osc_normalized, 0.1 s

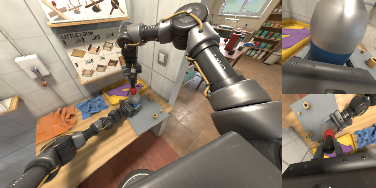R 610 -164 282, 0 0 -100, -4 100 0, 29. L 615 -175 65, 45 -88 -17, -89 -46 0, 92. Base. Head -22 45. Camera 125 -30 668, 66 -26 -70, -37 -93 0

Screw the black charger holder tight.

[0.000, 0.000, 0.000, 0.000, 0.000, 0.000, 0.58, 0.000, 0.000, 0.000, 0.000, 0.000, 0.000, -0.45, 0.000, 0.000, 0.000, 0.000, 0.000]
